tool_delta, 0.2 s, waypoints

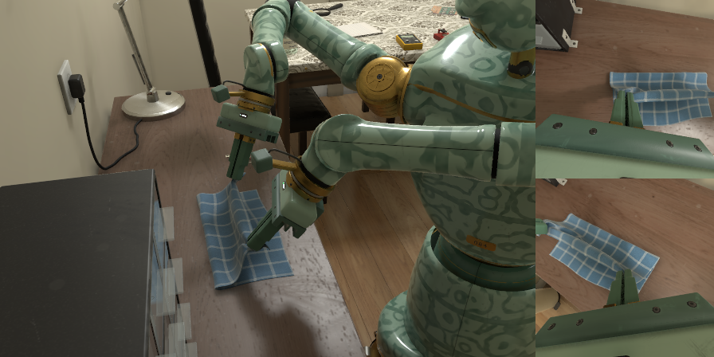R -81 515 818, -31 85 -43, -81 0 59, 2. L -38 516 622, -60 80 0, 1 0 100, 2. Camera 1388, -2 54 84, 100 4 0

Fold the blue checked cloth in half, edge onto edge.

R475487522500487498500 L467502515500501500499
